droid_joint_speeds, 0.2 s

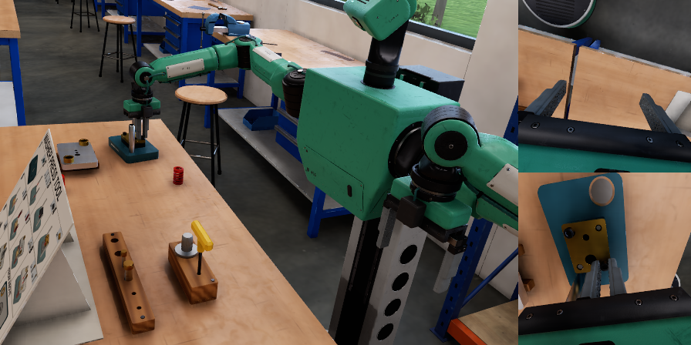R joints 72 100 -83 97 -88 78 80, 386 -688 950, 0 0 -100, -99 -12 0, 12. L joints 121 90 -89 132 -67 113 -133, 332 416 1173, 0 0 -100, 0 100 0, 110. Torso joints 656. Base. Camera 893 802 1592, -50 -75 -43, -85 51 11

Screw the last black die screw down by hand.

[0.02, 0.01, -0.02, 0.00, 0.02, -0.02, 1.92, 1.00, 0.00, 0.00, 0.00, 0.00, 0.00, 0.00, 0.00, 0.00, -0.001, 0.000, 0.000, 0.00]
